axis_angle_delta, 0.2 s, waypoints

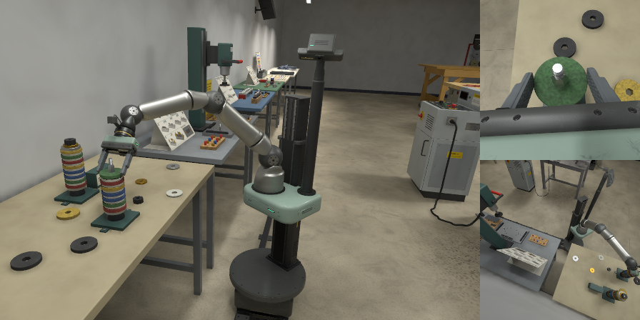R 777 -48 190, 58 45 -68, 61 -79 0, 75. Base. Camera 1170 996 601, -65 -69 -33, -74 67 3

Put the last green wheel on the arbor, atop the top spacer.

position: -0.1 0.0 -0.3; rotation: -0.55 0.83 0.08 0.1; gripper: 6.5
